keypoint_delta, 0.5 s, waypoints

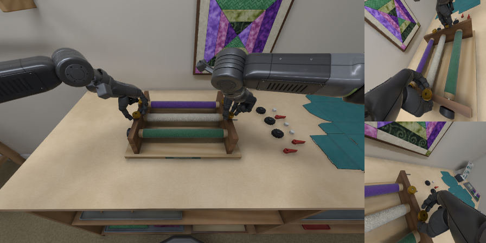R 175 330 373, -1 100 0, 79 0 62, 33, tips 15 23 125, 23 71 125, 6 70 126, -10 40 66, -21 39 59. L -165 330 374, 0 100 0, -71 -1 -71, 33, tips 15 -23 124, 24 -71 125, 6 -71 125, -10 -41 65, -21 -39 59. Base. Head 0 36. Camera 463, 0 70 71, 100 0 0

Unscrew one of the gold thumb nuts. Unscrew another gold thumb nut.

R498500502505501543499501451t500506500i500495500m500494500r500500500l500500500 L498501500495500547506499453t500496500i500504500m500504500r500501501l500500500 B500500500
